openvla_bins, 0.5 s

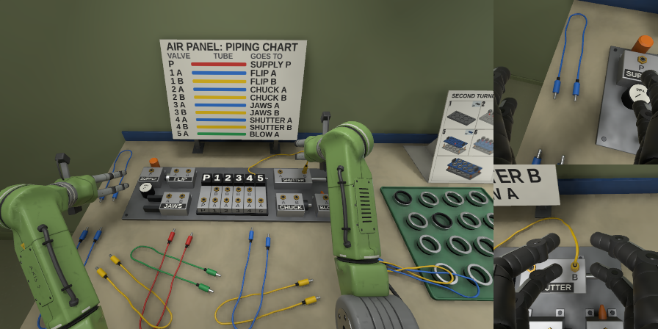R 193 -41 717, 0 -1 100, 100 0 0, 30, tips 19 -23 146, 18 23 147, -18 23 147, -18 -23 147. L -419 53 667, -15 -9 98, 98 -14 14, 126, tips 18 74 147, 18 -74 147, -18 -74 147, -18 74 147. Base. Head 0 46. Camera 635, 0 -70 -72

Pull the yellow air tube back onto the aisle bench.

129 124 157 107 128 128 60 128 128 128 128 128 128 128 128 128 128 128 128 128 128 128 128 128 128 255 128 128 128 128 128 128 128 128 128 128 128 128 128 128 128 128 128
